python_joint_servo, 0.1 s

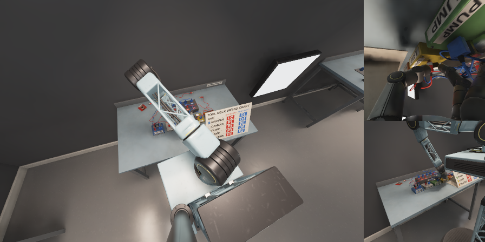R joints -21 71 -22 133 37 -41 -30, 518 -199 914, 35 -63 -70, 93 30 20, 19, tips 0 3 166, 30 126 155, 0 46 181, -30 94 175. Torso joints 756. Camera 4 176 1893, 49 -21 -85, -40 -92 0
arm.servo_j([-0.369, 1.239, -0.385, 2.323, 0.650, -0.717, -0.518])
arm.gripper.move(0.019)
arm.move_thumb(0.000, 0.003, 0.166)
arm.move_index(0.030, 0.126, 0.155)
arm.move_middle(0.000, 0.046, 0.181)
arm.move_ring(-0.030, 0.094, 0.175)
torso.move(0.756)

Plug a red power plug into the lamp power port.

arm.servo_j([-0.374, 1.218, -0.391, 2.341, 0.647, -0.713, -0.521])
arm.gripper.move(0.021)
arm.move_thumb(0.000, 0.004, 0.167)
arm.move_middle(0.000, 0.048, 0.179)
arm.move_ring(-0.030, 0.110, 0.166)
